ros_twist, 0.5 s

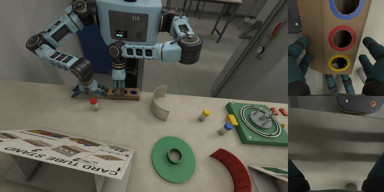R 363 -174 2, -21 -6 -98, -11 99 -4, 112, tips 18 -95 113, 19 94 113, -19 95 112, -19 -94 113. L 349 -26 36, 25 2 -97, 96 10 25, 93, tips 19 54 131, 19 -55 131, -19 -56 131, -19 54 131. Base. Camera 842 79 574, -66 4 -75, -3 100 8

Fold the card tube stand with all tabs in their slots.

right_twist: {linear: {x: -0.001, y: 0.001, z: 0.004}, angular: {x: 0.00, y: 0.20, z: 0.00}}
right_gripper: {position: 0.112}
right_thumb: {thumb_x: 0.000, thumb_y: 0.000, thumb_z: 0.000}
right_index: {index_x: 0.000, index_y: 0.000, index_z: 0.000}
right_middle: {middle_x: 0.000, middle_y: -0.002, middle_z: 0.002}
right_ring: {ring_x: 0.000, ring_y: 0.000, ring_z: 0.000}
left_twist: {linear: {x: 0.012, y: -0.002, z: 0.001}, angular: {x: 0.01, y: 0.03, z: -0.07}}
left_gripper: {position: 0.091}
left_thumb: {thumb_x: 0.000, thumb_y: 0.000, thumb_z: 0.000}
left_index: {index_x: 0.000, index_y: 0.000, index_z: 0.000}
left_middle: {middle_x: 0.000, middle_y: 0.004, middle_z: 0.000}
left_ring: {ring_x: 0.000, ring_y: 0.000, ring_z: 0.000}
cmd_vel: {linear: {x: 0.000, y: 0.000}, angular: {z: 0.000}}
